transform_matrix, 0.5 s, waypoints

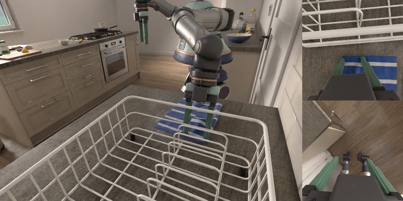R 404 73 1093, 0 0 -100, 0 -100 0, 80. L 434 670 926, 21 21 -95, 71 -70 1, 44. Camera 650 995 1236, -24 -85 -47, -95 30 -5
right matrix: 1.000 -0.001 0.001 0.404 -0.001 -1.000 0.002 0.073 0.001 -0.002 -1.000 1.093; gripper: 0.080
left matrix: 0.667 0.714 0.211 0.434 0.683 -0.700 0.209 0.670 0.297 0.005 -0.955 0.926; gripper: 0.044

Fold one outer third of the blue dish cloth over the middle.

right matrix: 1.000 -0.001 0.000 0.404 -0.001 -1.000 0.000 0.074 0.000 0.000 -1.000 1.093
left matrix: 0.688 0.702 0.185 0.424 0.674 -0.712 0.197 0.660 0.270 -0.011 -0.963 0.947; gripper: 0.045
